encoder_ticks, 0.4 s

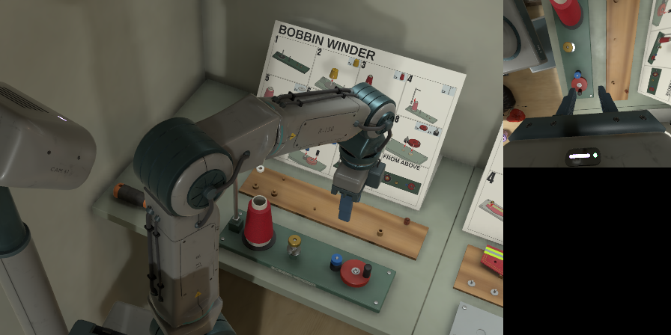R joints 39 -3 6 115 0 69 -114, 359 -189 171, 0 0 -100, 99 -15 0, 42. Torso joints 356. Base. Camera -419 -249 1046, 66 21 -72, 31 -95 1
2491,2008,2119,3357,2053,2828,749,42,356,0,0,2048

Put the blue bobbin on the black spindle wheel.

done
